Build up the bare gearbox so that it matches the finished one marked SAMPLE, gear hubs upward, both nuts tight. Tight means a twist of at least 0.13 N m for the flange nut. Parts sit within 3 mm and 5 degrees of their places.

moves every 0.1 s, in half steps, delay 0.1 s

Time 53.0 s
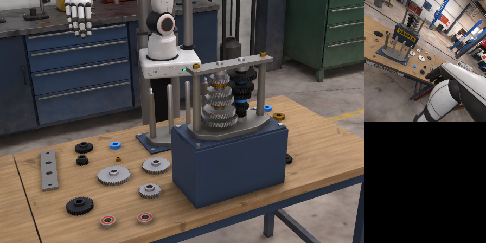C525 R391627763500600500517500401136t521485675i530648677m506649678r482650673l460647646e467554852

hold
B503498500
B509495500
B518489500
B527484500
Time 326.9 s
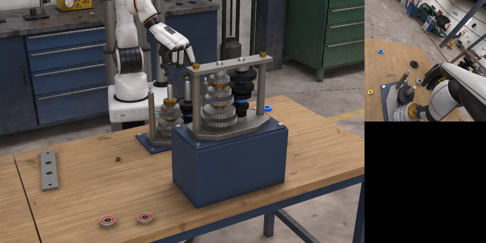C525 R491649678500600501591500459060t521526677i534607678m509607678r486557594l470555585e429577786

R581492545
R581494545500504497500
R579494543500506497500
R579496546500508497500
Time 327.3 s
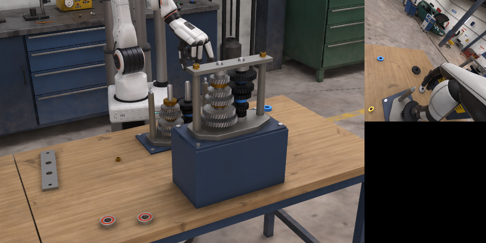C525 R509648688499600500589501455060t521526677i534607678m509607678r486557594l470555585e423578786

R578500548500508497500
R577508549500506497500
R577514549500506497500
R577518549501506496500
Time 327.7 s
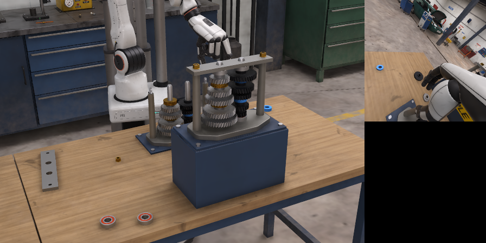C525 R526648698499600500587501450060t521526677i534607678m509607678r486557594l470555585e421577781

R574520549501506496500
R573524551500506497500
R571528549500506497500
R571530549500508497500
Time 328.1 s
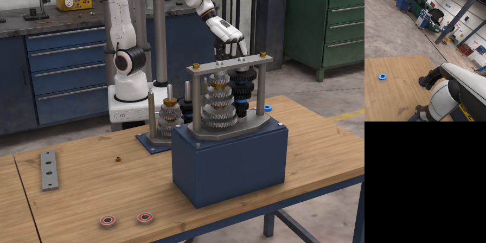C525 R543653708499600500584500446060t521526677i534607678m509607678r486557594l470555585e424576774

R570530548500506497500
R570528551500506497500
R571528549501506499500
R570532548501504499500
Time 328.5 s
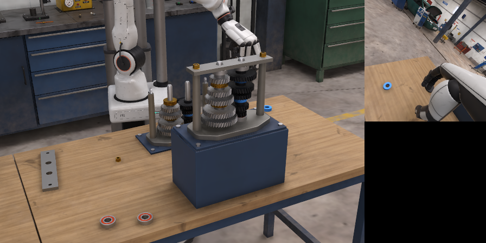C525 R559660719500600500581500441060t521526677i534607678m509607678r486557594l470555585e434576769

R567540545500504497500
R562548544500504497500
R556556542
R546568535
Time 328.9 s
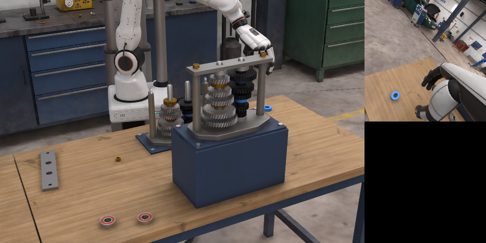C525 R574668730500600500579500438060t521526677i534607678m509607678r486557594l470555585e448577766

R539576529
R530582524
R521584519
R515582513
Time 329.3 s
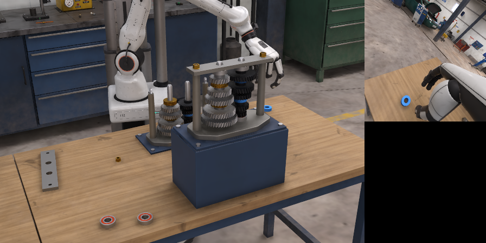C525 R584684737499600500579500438060t521526677i534607678m509607678r486557594l470555585e461580765

R509578508
R503566503
R500552500
R499538499
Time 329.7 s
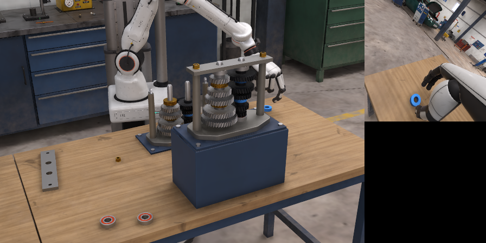C525 R587701739500600500579500438060t521526677i534607678m509607678r486557594l470555585e470583765

R499526499
R499514499
hold
hold
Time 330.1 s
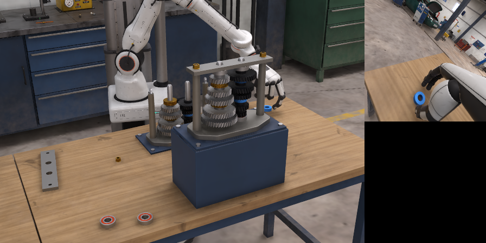C525 R587708739500600500579500438060t521526677i534607678m509607678r486557594l470555585e473585765

hold
hold
R496502502
R495506503
R496510504
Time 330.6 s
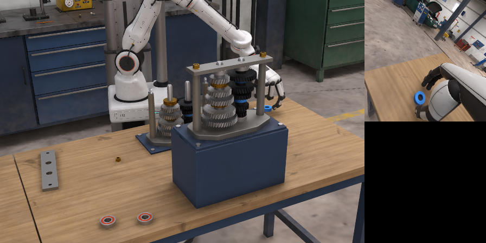C525 R587708739500600500579500438060t521526677i534607678m509607678r486557594l470555585e473585765

R497512503
R499512501
R499508499
R497506500
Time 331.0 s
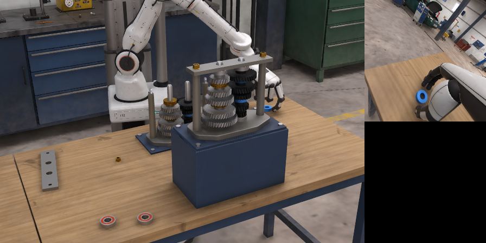C525 R587711740500600500579500438060t521526677i534607678m509607678r486557594l470555585e474585765

R497504500
hold
R499500499
R499502499
R499504499
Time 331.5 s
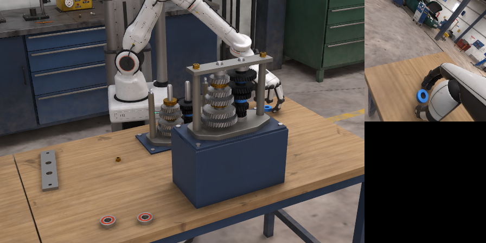C525 R587712740500600500579500438060t521526677i534607678m509607678r486557594l470555585e475586765

hold
hold
R497502500
hold
hold
Ri500499500
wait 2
Rt500506500i500495500m500494500
R497500500t500511500i500489500m500489500
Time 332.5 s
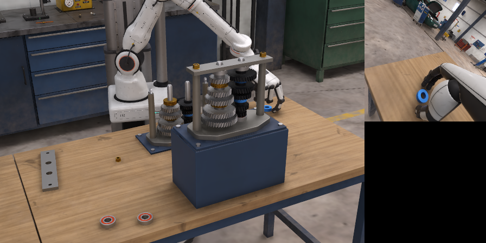C525 R587712740500600500579500438060t521526677i534607678m509607678r486557594l470555585e475586765

Rt500512500i500488500m500488500
Rt500512500i500488500m500488500
Rt500511500i500495500m500495500
Rt500500499i500502500m500499500
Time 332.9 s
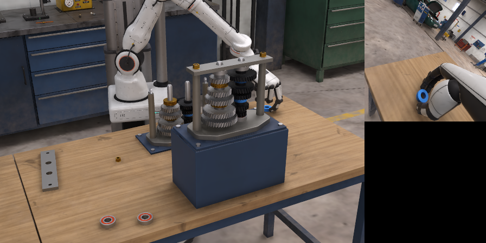C525 R586712740500600500579500438037t521536677i534594678m509594678r486557594l470555585e475586765

Rt501513496i499494498m499494497r500500498l500500499
Rt503526492i498486496m499488495r500500496l501501496
Rt504537488i497481494m499483493r500500496
Rr500500496l501501496
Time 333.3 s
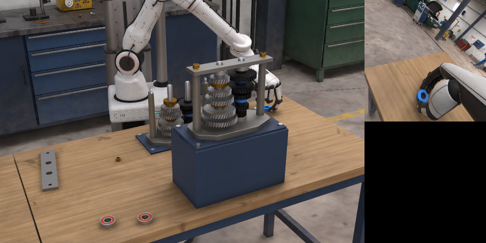C525 R587712740500600500579500438033t521538676i534593678m509592677r486557592l470556583e475586765

Ri497481494m500483493r500500496l501501497
R499498499t503535488r500501496l501501497
R500494500r500501496l500501497
R500490500
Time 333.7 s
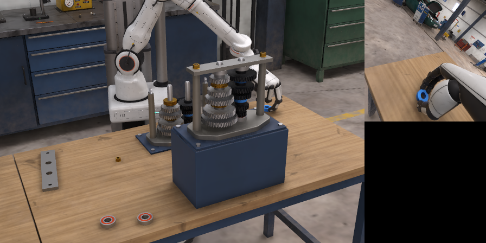C525 R586712740500600500579500438031t522539676i534593678m509591677r486557586l470557578e475586765

R500486500r500501496l500501497
R497480500
R497470500t502534489m499484494r499501497l500501497
R496456499
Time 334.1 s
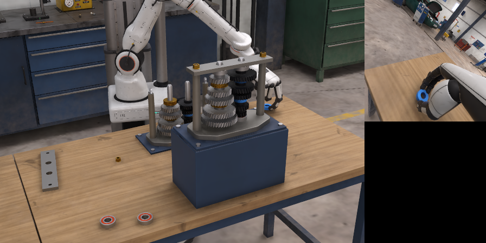C525 R587710740500600500579500438031t522539676i534593678m509591677r486558582l470558574e474585765

R493440496t502533489i497482495r499502498
R485428490
R478420483t503531490i498483495m499485494r500502499
R467418477
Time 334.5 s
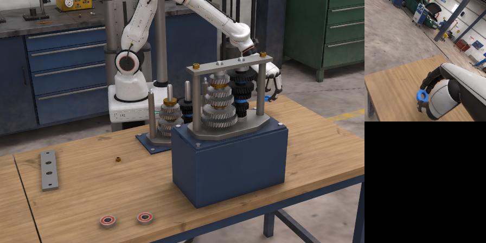C525 R585698739501600500579499438031t521539676i534592678m509591678r485560580l469559573e467582765

R459422474t503530490
R454426470t502530491i497484495m500486494
R451428465t502529491
R448430465
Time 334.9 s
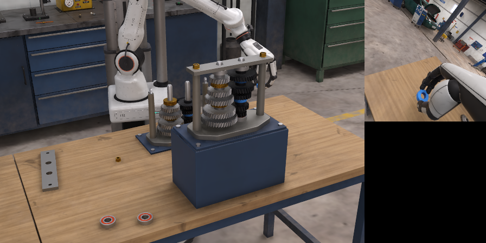C525 R577681733501600500579499438031t521539676i535592678m508591678r486561580l469559572e453578766

R447432464501498501500
R444432461501496501500
R441438458500494503500
R438442456499494501500
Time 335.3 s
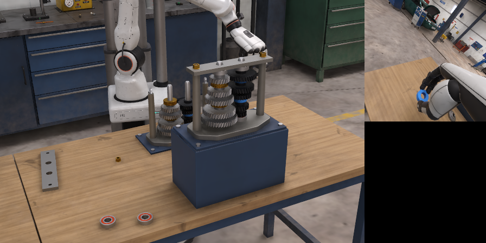C525 R566666725501600500580499440031t521539676i534592678m508591677r486561580l469559572e439576767

R435450453499494501500
R430456452500492503500
R427464449500492503500
R429468448499492501500
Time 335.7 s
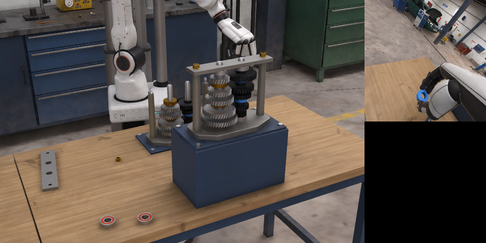C525 R552655716501600500583499444031t521539676i534592678m508591677r486561580l469559572e428576771

R429470448499490501500
R426474448500490503500
R420478448501492501500
R419484450500492500500
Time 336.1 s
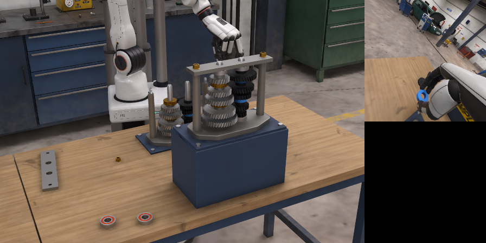C525 R536649704501600500587499450031t521539676i534592678m508591677r486561580l469559572e422577778

R419490450499492501500
R418496451499494504500
R418500451500494503500
R422502455500494503500
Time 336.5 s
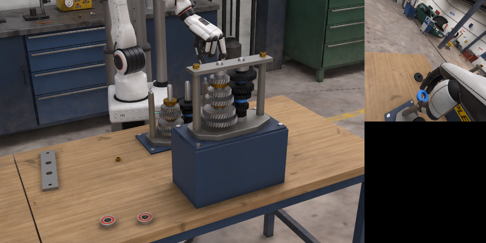C525 R519647694502600500590498456031t521539676i534592678m508591677r486561580l469559572e421578784

R427504459500496503500
R437510466500498503500
R449516471
R465522480
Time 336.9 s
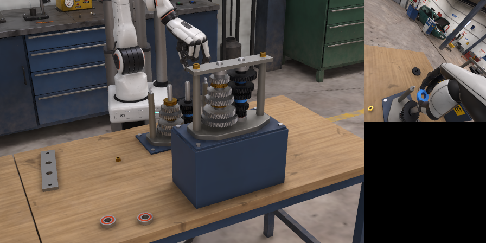C525 R504648685502600500591498459031t521539676i534592678m508591677r486561580l469559572e425578787

R481524488
R491520495
hold
R497500500
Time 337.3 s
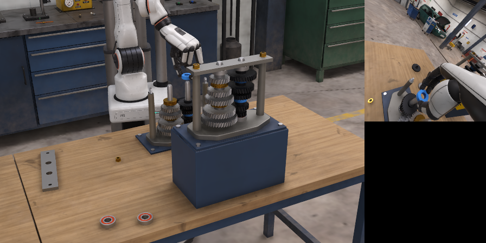C525 R499652682501600500591499459031t521539676i534592678m508591677r486561580l469559572e427578786

hold
hold
R500502500
R501506499499498501500
R503508497i497483495
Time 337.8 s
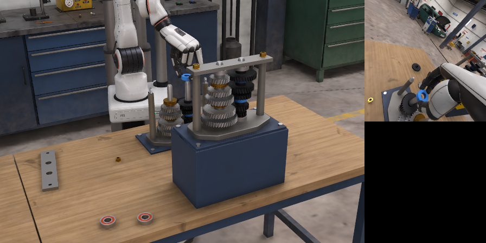C525 R499653682501600500591499459031t521539676i534592678m508591677r486561580l469559572e427578786

R500508497
R499508499
R497508500
R499508501
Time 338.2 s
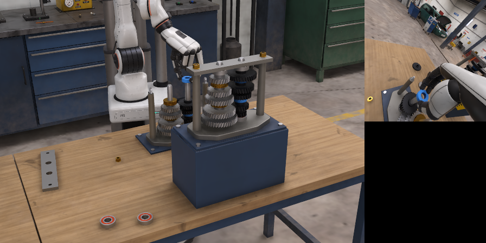C525 R499655681500600499592500460031t521539676i535591678m508591677r486561580l469559572e427577785

R499508501
R499508501
R497508500
R499506499
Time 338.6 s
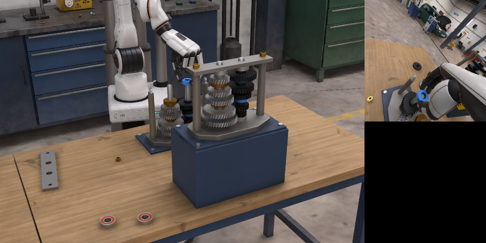C525 R499657681500600500592500460031t521539676i535591678m508591677r486561580l469559572e427577785

R499506499
R499508501
R499510501
R499510501
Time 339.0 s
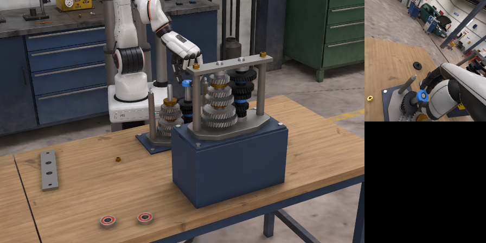C525 R499659681500600499592500460031t521539676i535591678m508591677r486561580l469559572e427577785

R497510500
R497508500
R499508499t501528492m501486495
R500510500
